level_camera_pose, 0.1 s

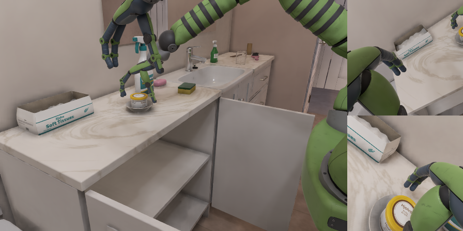R -138 311 945, -8 100 3, -93 -9 37, 118, tips 15 -28 141, 23 110 144, 6 110 144. L -88 113 574, 0 100 0, 85 0 -53, 118, tips 15 27 141, 23 -110 144, 6 -110 144. Camera 1206, 0 38 92, 100 0 0
R466578486492600503407491537118t500500500i500500500m500500500 L478528394500600500585500447118t500500500i500500500m500500500

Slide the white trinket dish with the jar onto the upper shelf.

R466580486
